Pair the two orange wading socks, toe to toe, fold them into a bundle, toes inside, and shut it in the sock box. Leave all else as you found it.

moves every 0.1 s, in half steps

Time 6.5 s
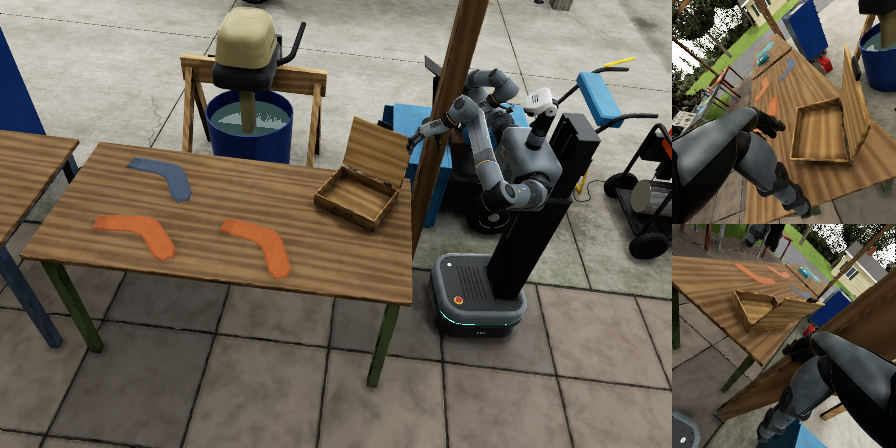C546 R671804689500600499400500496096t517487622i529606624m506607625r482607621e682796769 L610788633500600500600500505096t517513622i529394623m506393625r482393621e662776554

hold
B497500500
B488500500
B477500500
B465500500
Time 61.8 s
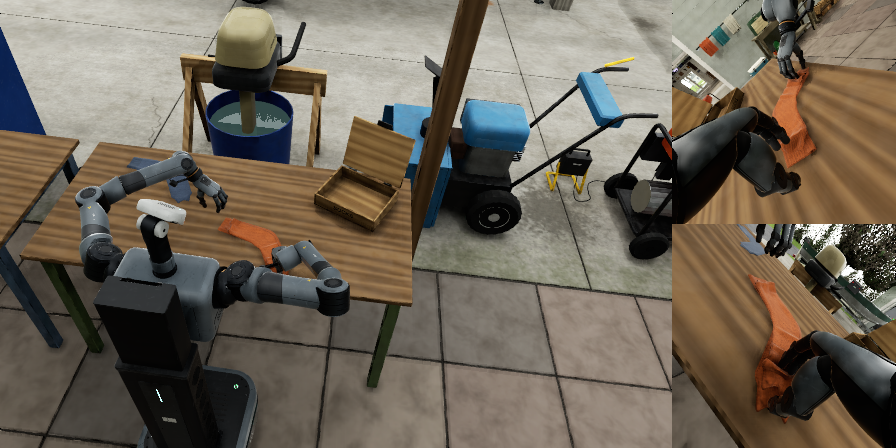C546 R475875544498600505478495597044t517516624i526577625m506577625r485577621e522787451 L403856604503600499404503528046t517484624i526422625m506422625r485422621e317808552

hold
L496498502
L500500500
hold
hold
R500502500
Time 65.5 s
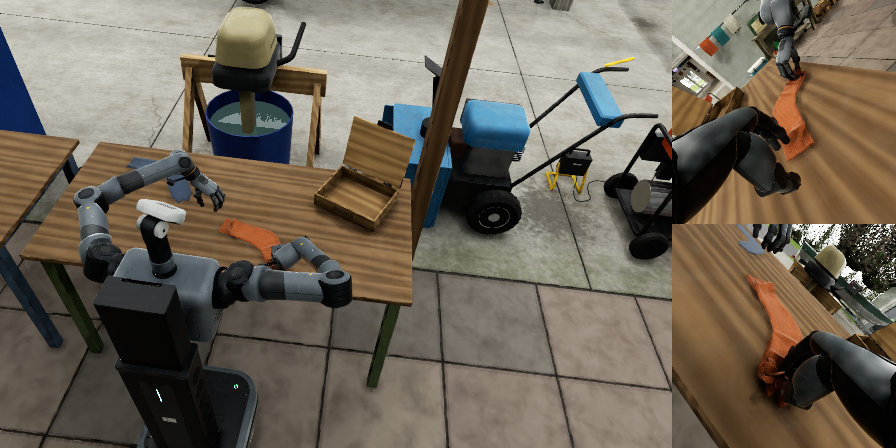C546 R474876548498600506478494597001t517542620i525560623m506560623r486558621e524786458 L401856604503600499404503528046t517484624i526422625m506422625r485422621e316808552

R500506504t504527486m500491497
R500506504m500490497r500498500
R500506504t505528485i498479492r500498500
Ri498479491m500490496
Rt505529484m500490496r500498500
Rt505530484i498479491
Rm500490496
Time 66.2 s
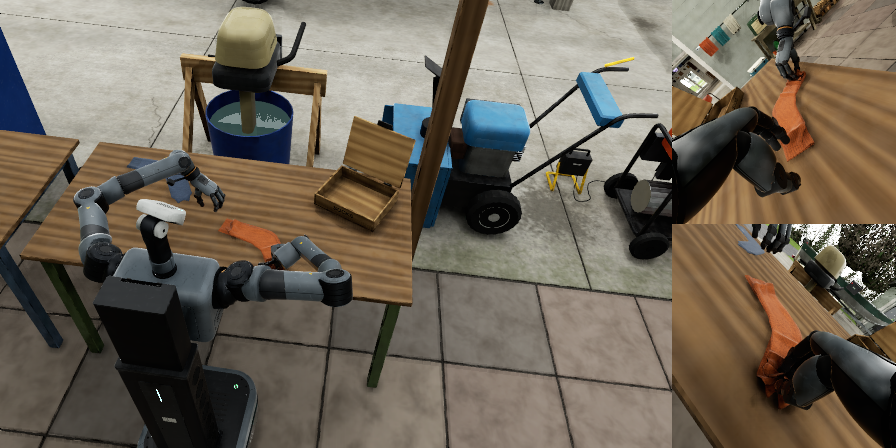C546 R474876548498600506478494597001t517541621i525558624m506559624r487554621e524786459 L401856604503600499404503528046t517484624i526422625m506422625r485422621e316808552

hold
Rt505531484m500489496r500499500
R502506500i498478490
Rt505531483
Rt505532483i498477490m500489495r500499500
R500498502
R500492504496498498500
R501488506494496499500m500488495r500499500
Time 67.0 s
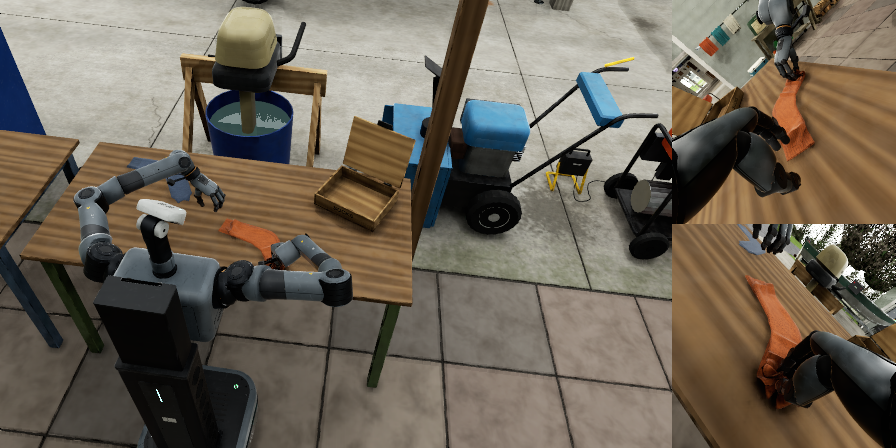C546 R474875549499600504477496597000t516541622i524558625m506559624r487553621e524786459 L401856605503600499404503528046t517484624i526422625m506422625r485422621e316808552

R498482504494496499500i498476489r500499500
R497478506494498499500t506532482
R497478508494498499500m500488495r500499500
R495478513494496499500
R494476517494496499500 L500500500
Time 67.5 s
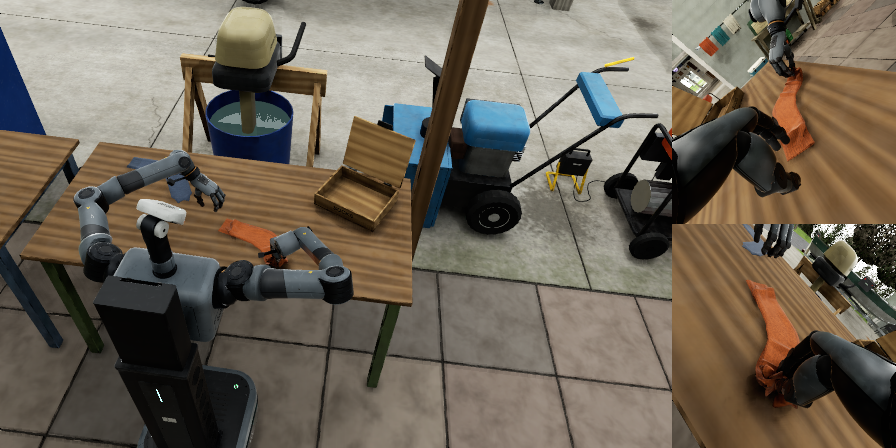C546 R473869551500600498474502597000t516541622i524558625m506558624r487551621e524786461 L401856605503600499404503528046t517484624i526422625m506422625r485422621e316808552

R494476521494496499500t506533482m500488494
R495478523494496497500
R493480525494496497500
R491482529494496499500i498476489r500499500
R492482531492496499500
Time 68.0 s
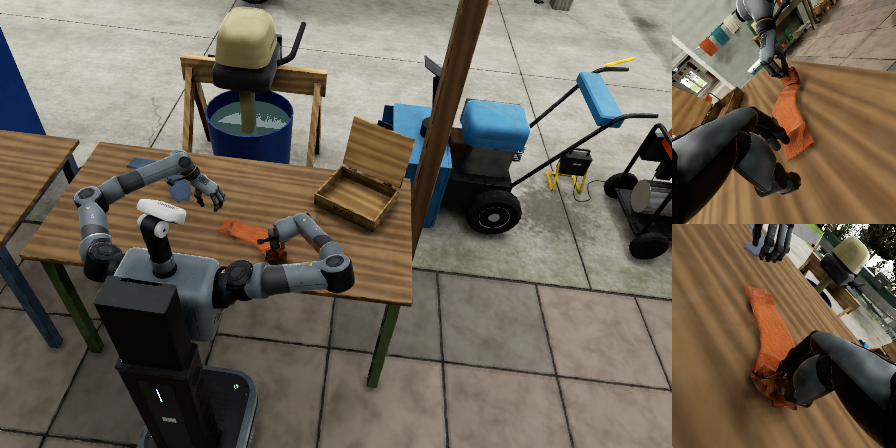C546 R471863558502600491471509595000t516541622i524558625m506558624r487551621e525784470 L401856605503600499404503528046t517484624i526422625m506422625r485422621e316808552

R488484534492496497500
R486486538494498497500m500487495
R487490540494498497500
R489494529496496498500
R495496513t507534481i498476489m500487494
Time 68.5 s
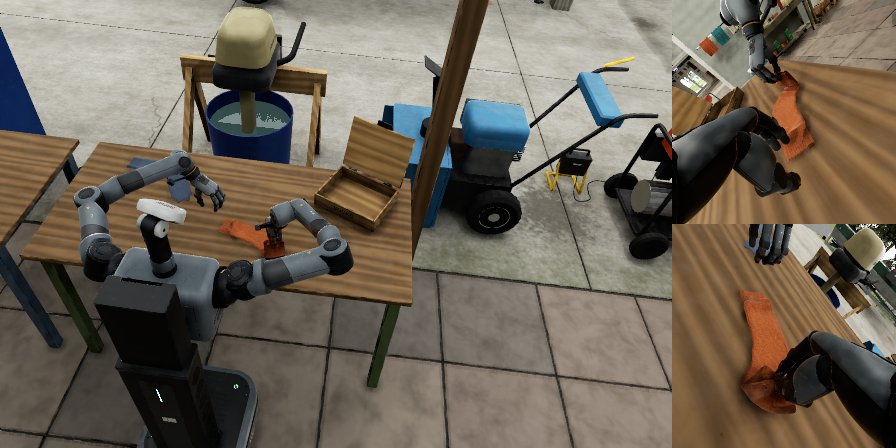C546 R468860567505599485468516594000t516541622i524557625m506557625r487550621e524781483 L401856605503600499404503528046t517484624i526422625m506422625r485422621e316808552

R500498502500500500500
Rr500499500
hold
R497498508498500500500t507535481i498476488
R493492525496498498500
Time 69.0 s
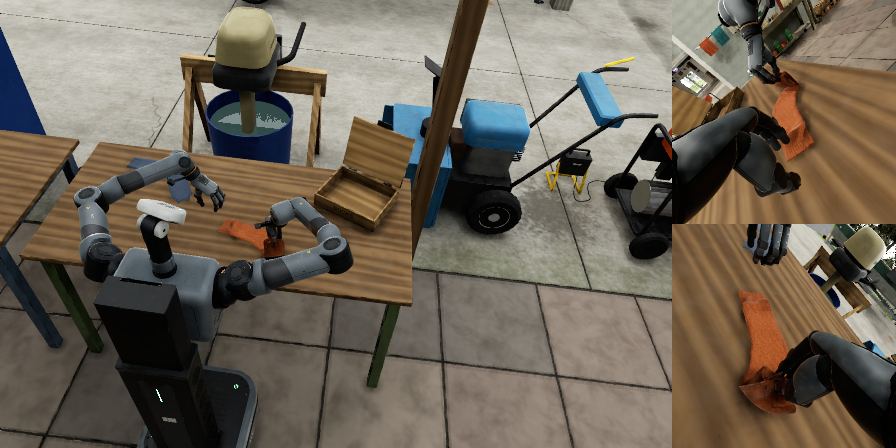C546 R468860568505599484469516594000t516541622i524557625m506557625r487550621e524781485 L401856605503600499404503528046t517484624i526422625m506422625r485422621e316808552

R486492536494498497500e486486550
R478496535492498497500
R473502531492496497500
R473506527494496497500
R475506527494496497500
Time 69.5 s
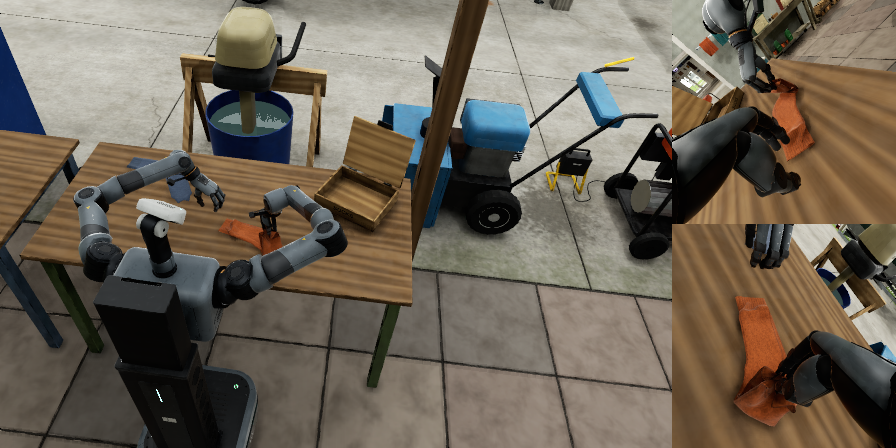C546 R462860577508597477466524591000t516541622i524557625m506557625r487550621e519779499 L401856605502600499404503528046t517484624i526422625m506422625r485422621e316808552

R475508525494496497500
R476512523494498499500
R478512521494498499500
R480512518494496497500
R482514516494496497500
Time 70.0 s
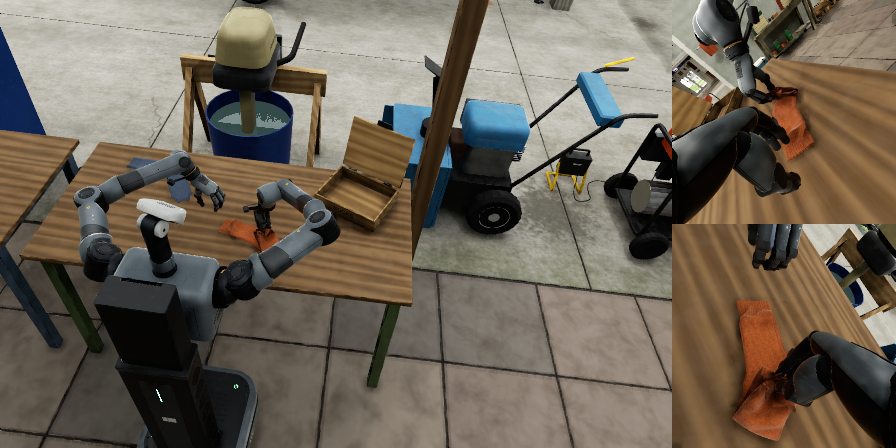C546 R456863583512595471464532588000t516541622i524557625m506557625r487550621e513780511 L401856605502600499404503528046t517484624i526422625m506422625r485422621e316808552

R484514516494496497500
R488514516494496497500
R489514511496498498500
R491516509496498498500
R493516507496496496500
